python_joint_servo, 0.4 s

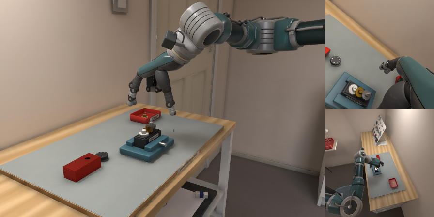R joints 80 29 -81 109 44 -90 80, 560 3 123, 5 0 -100, 100 -5 5, 96, tips 15 -12 123, 23 105 124, 6 106 125, -10 40 66, -21 39 59. Torso joints 630. Base. Camera 240 559 318, 44 -85 -30, -88 -47 2
arm.servo_j([1.402, 0.508, -1.422, 1.905, 0.766, -1.567, 1.388])
arm.gripper.move(0.096)
arm.move_thumb(0.015, -0.012, 0.123)
arm.move_index(0.023, 0.105, 0.124)
arm.move_middle(0.006, 0.106, 0.125)
arm.move_ring(-0.010, 0.040, 0.066)
arm.move_little(-0.021, 0.039, 0.059)
torso.move(0.630)
base.move(0.000, 0.000, 0.000)

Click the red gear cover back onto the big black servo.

arm.servo_j([1.427, 0.386, -1.443, 1.788, 0.769, -1.564, 1.400])
arm.gripper.move(0.074)
arm.move_thumb(0.015, 0.002, 0.125)
arm.move_index(0.024, 0.090, 0.126)
arm.move_middle(0.006, 0.089, 0.125)
